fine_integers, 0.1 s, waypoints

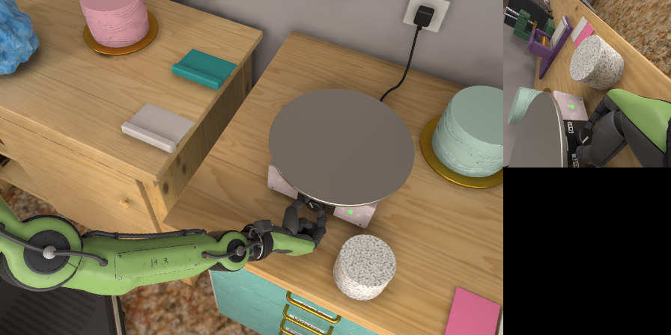R 447 -682 54, 99 -1 -14, -9 -81 -58, 16, tips 14 25 124, 15 67 125, 6 45 63, -10 43 56. Camera 22 -761 827, 49 25 -84, 45 -89 0
44736,-68185,5392,-20029,6634,-17439,1633,1403,2452,12412,1478,6676,12492,647,4493,6284,-1015,4335,5596

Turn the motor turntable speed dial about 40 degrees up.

44794,-68079,5467,-20234,6426,-17397,135,1706,4478,11912,1812,4867,11937,648,4499,6281,-1012,4250,5592
